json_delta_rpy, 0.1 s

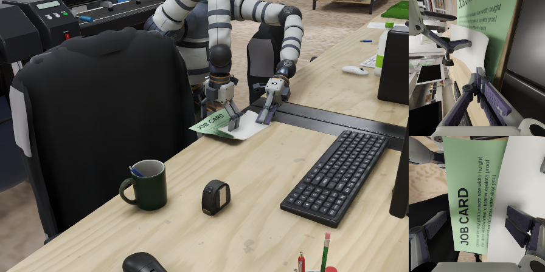R 299 -303 7, -7 1 -100, 99 -9 -7, 115. L 421 -222 17, 9 -89 -45, -6 45 -89, 0. Camera 982 -1301 594, -53 71 -46, 81 58 -4

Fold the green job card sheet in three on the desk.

{"right": {"position": {"x": 0.4, "y": -0.5, "z": -5.4}, "rotation": {"roll": -0.6, "pitch": -4.5, "yaw": -0.1}, "grip": 0.95}}
